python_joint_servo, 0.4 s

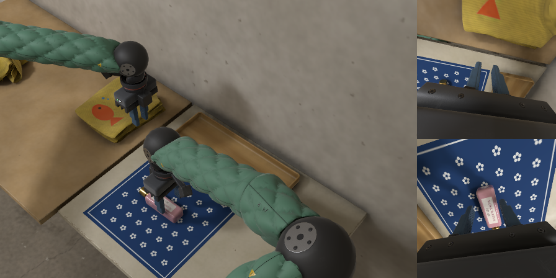R joints 119 23 -117 114 -71 66 -10, 644 35 53, 0 0 -100, -100 -2 0, 52. L joints 117 49 -115 106 -75 81 -38, 762 266 102, 0 -1 -100, 100 1 0, 22. Torso joints 543. Camera 148 -572 1156, 48 46 -75, 68 -74 -1
right.servo_j([2.076, 0.393, -2.048, 1.993, -1.236, 1.159, -0.169])
right.gripper.move(0.052)
left.servo_j([2.040, 0.858, -2.005, 1.845, -1.301, 1.420, -0.656])
left.gripper.move(0.022)
torso.move(0.543)

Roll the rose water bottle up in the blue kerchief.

right.servo_j([2.063, 0.468, -2.073, 1.883, -1.221, 1.207, -0.345])
left.servo_j([2.002, 0.762, -2.014, 1.838, -1.309, 1.355, -0.577])
